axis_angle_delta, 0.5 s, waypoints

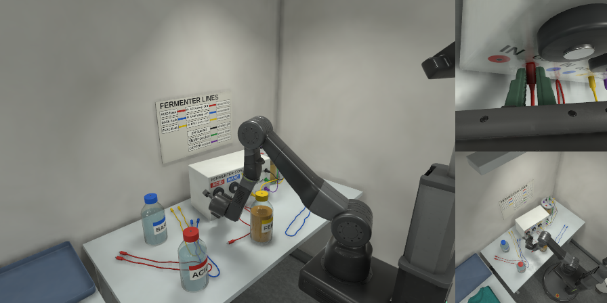R 659 33 832, 58 -61 -54, -9 -71 70, 12. Base. Camera -233 806 1537, 70 -63 -33, -68 -73 -3

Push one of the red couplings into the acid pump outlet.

position: 0.0 0.1 0.0; rotation: -0.01 0.02 -1.00 0.3; gripper: 2.7
base: 0.0 0.0 0.0
